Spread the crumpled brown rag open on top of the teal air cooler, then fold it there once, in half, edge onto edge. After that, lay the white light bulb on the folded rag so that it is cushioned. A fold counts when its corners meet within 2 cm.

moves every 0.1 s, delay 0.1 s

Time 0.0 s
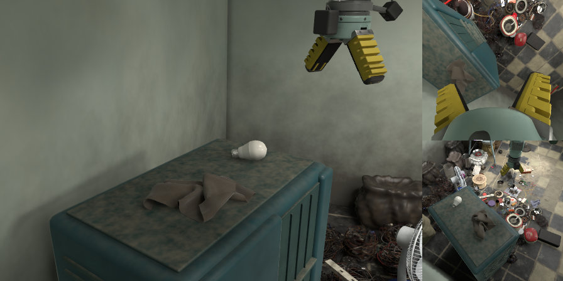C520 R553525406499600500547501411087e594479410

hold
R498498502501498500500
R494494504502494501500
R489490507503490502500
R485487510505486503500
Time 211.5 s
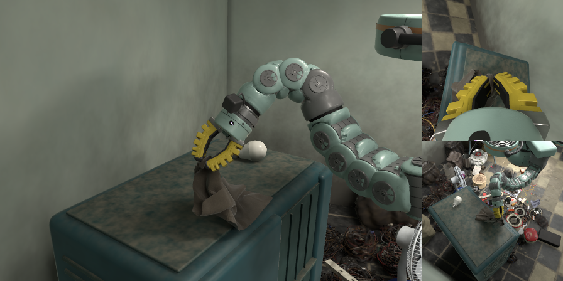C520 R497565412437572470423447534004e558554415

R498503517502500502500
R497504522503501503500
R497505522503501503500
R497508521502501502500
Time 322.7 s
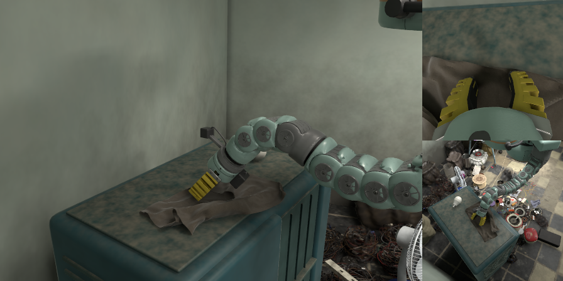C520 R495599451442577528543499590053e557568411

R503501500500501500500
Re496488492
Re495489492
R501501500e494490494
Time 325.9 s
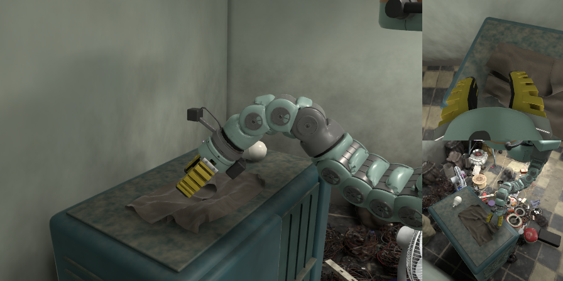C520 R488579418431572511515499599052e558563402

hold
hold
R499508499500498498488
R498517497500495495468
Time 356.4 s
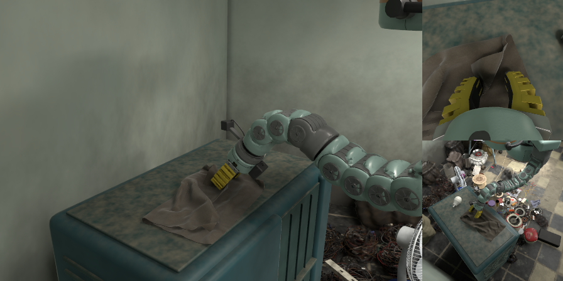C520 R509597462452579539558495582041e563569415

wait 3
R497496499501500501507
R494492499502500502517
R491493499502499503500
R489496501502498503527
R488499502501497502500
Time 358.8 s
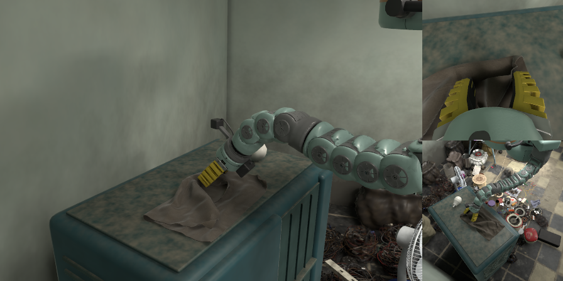C520 R502598468448576540556494583058e559563418

R510499504499502499500
hold
hold
R500500499
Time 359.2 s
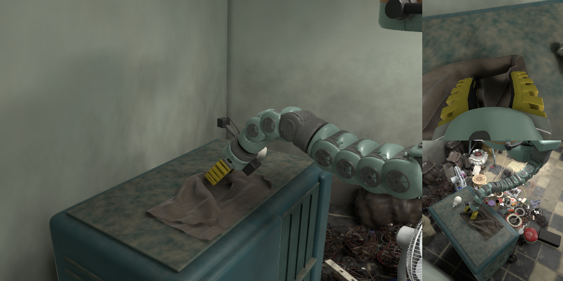C520 R506598469450577540558495581052e560564418

hold
hold
hold
R502498501500501500500
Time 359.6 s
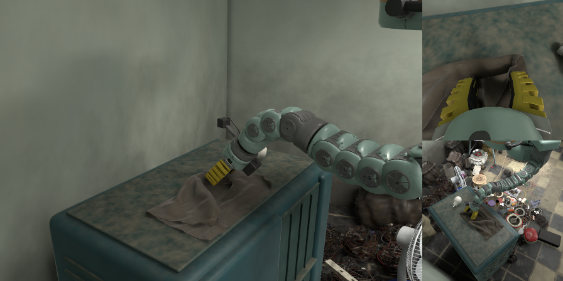C520 R506598469450577540558495581052e560564418

R505497502500502500497
R508498503500502499500
R509499504500503499496
R510499505500504500500
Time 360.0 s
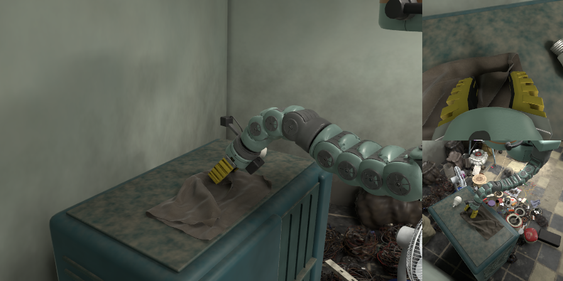C520 R509597470452577542561494579052e562565419

R510500505499504500500
R511501504499503500500
R511501504499503500500
R511502504499503500500
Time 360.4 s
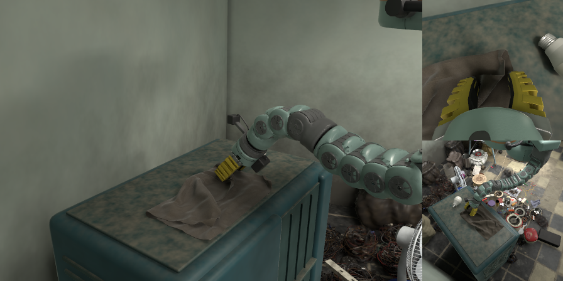C520 R513597472454577543564495577050e564566419

R509500504500503500500
R505499503500502500500
R501499501
hold
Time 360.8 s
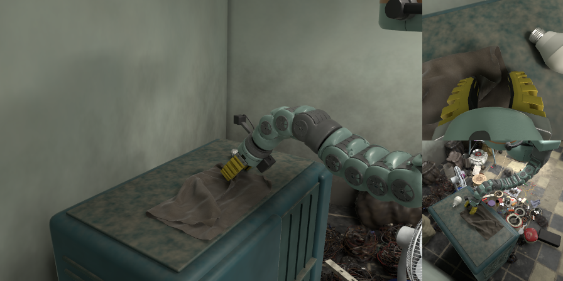C520 R516597473456578544567496574050e566567420

hold
R502499501500500500495
R504499503500501500492
R505500504
R505500504500501500489
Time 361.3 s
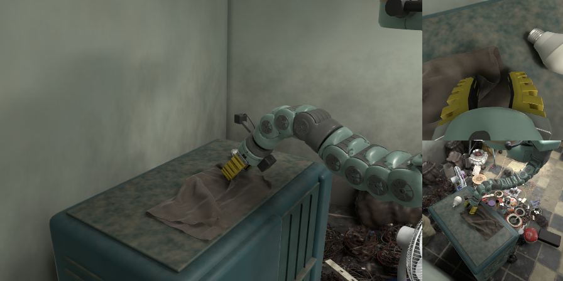C520 R517597474456578545567496574050e566567420

R505499503
R505499503500500500494
R505500503
R505501504500501500500
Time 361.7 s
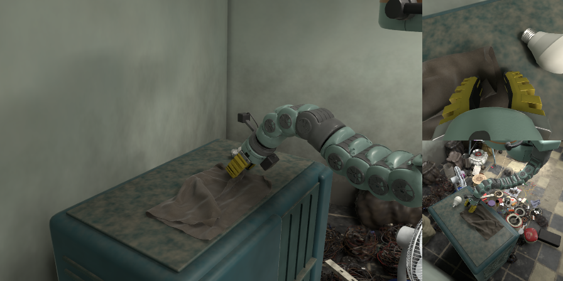C520 R519597475456578545568496573038e568567421

R503500502
hold
hold
hold
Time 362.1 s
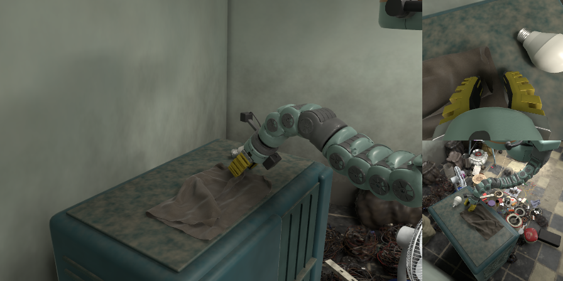C520 R520597476456578545569496573038e569567421

hold
R500497500500498500500
R500493499500496500503
R501493499500496500500
R501497498499496500500
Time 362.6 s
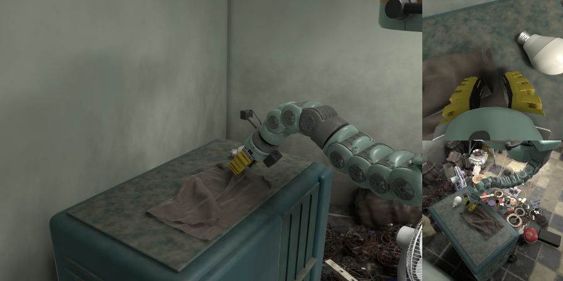C520 R520594476454577544565496576038e569566422

R501500498499496500500
R501500499499496500500
R501499499499497500500
R501499499499497500500
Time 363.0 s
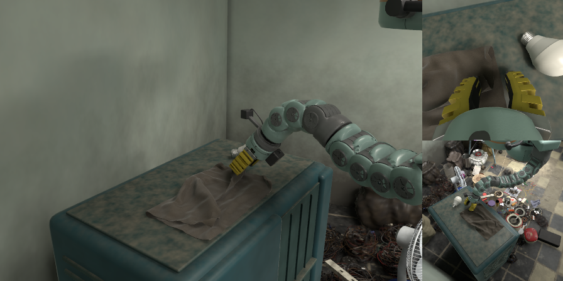C520 R521594475452578540561497579042e570566423

R502500499499496500500
R502500499499496500503
R501500499499496501500
R500499499500496501500
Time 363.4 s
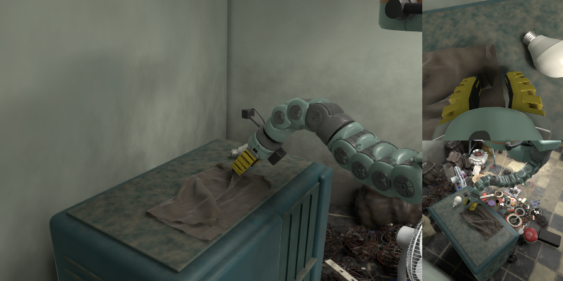C520 R521594475450579537557498582042e572566424

R501500499499496500500
R501500498499496500500
R501500498499496500500
R501500498499496500500
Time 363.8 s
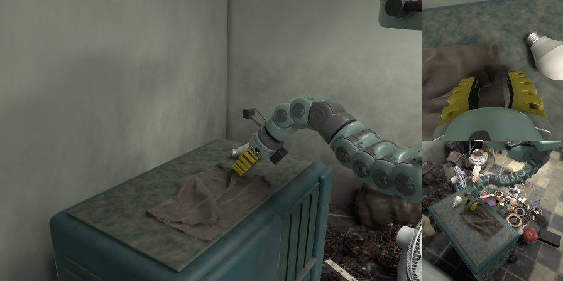C520 R522594474448579533552499585047e573565425

R502500499499497500500
R501500499499497500500
R500500499
R500499499500499500500
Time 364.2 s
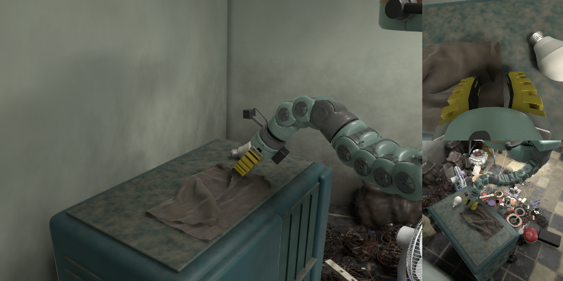C520 R522594474446579529548500588047e574565426

R501500500
hold
hold
hold
R502491496500501501505
